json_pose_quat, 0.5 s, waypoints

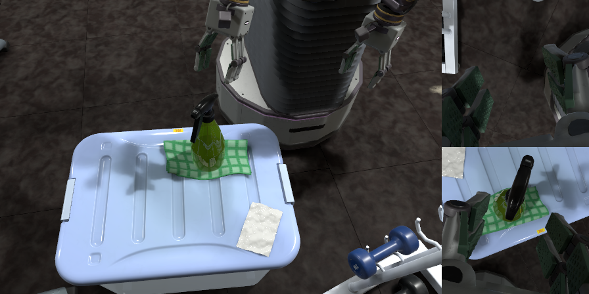R 469 -378 695, 32 -28 -90, -65 -76 0, 67. L 464 -6 622, 11 -13 -99, -78 -63 0, 70. Camera 1094 -486 1276, -57 11 -81, 17 98 1
{"right": {"position": [0.469, -0.378, 0.695], "rotation": [0.076, 0.916, -0.337, 0.205], "gripper": 0.067}, "left": {"position": [0.464, -0.006, 0.622], "rotation": [0.037, 0.899, -0.429, 0.077], "gripper": 0.070}}

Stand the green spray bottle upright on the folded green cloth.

{"right": {"position": [0.406, -0.324, 0.748], "rotation": [0.076, 0.917, -0.336, 0.203], "gripper": 0.080}, "left": {"position": [0.463, -0.006, 0.622]}}
